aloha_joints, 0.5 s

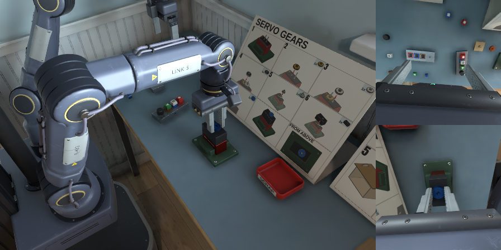R joints 5 16 6 85 -22 80 -84, 462 -296 102, 0 -1 -100, -100 1 0, 24. L joints -32 39 -2 48 -16 103 27, 512 47 208, 0 0 -100, 0 -100 0, 110. Torso joints 285. Base. Camera 128 -775 662, 33 64 -69, 85 -53 -8
[-0.554, 0.676, -0.043, 0.836, -0.284, 1.799, 0.477, 1.00, 0.080, 0.280, 0.100, 1.481, -0.391, 1.399, -1.474, 0.22, 0.285, 0.000, 0.000, 0.000]

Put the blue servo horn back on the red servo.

[-0.553, 0.677, -0.043, 0.834, -0.284, 1.800, 0.476, 1.00, 0.082, 0.282, 0.099, 1.492, -0.391, 1.386, -1.472, 0.00, 0.285, 0.000, 0.000, 0.000]
